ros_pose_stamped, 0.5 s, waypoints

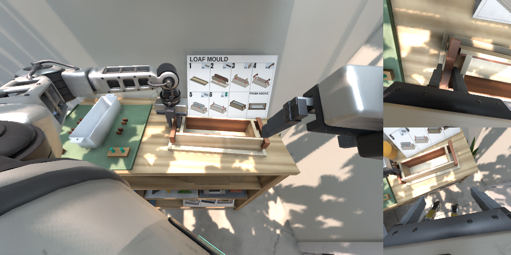R 313 -58 318, 38 14 -91, 34 -94 0, 110. L 390 285 91, 0 0 -100, 42 -91 0, 25. Base. Head 30 48. Camera 108 40 480, 58 34 -74, 50 -87 0
right_pose: {position: {x: 0.3132, y: -0.0576, z: 0.3182}, orientation: {x: -0.963, y: -0.172, z: -0.204, w: 0.035}}
right_gripper: {position: 0.1100}
left_pose: {position: {x: 0.3903, y: 0.2848, z: 0.0905}, orientation: {x: -0.976, y: -0.216, z: -0.001, w: 0.000}}
left_gripper: {position: 0.0247}
base: {forward: 0.0000, left: 0.0000, turn_left: 0.000}
head: {pan: 0.525, tilt: 0.838}

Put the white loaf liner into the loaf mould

left_pose: {position: {x: 0.3792, y: 0.3172, z: 0.1392}, orientation: {x: -0.975, y: -0.220, z: -0.002, w: 0.000}}
left_gripper: {position: 0.0397}
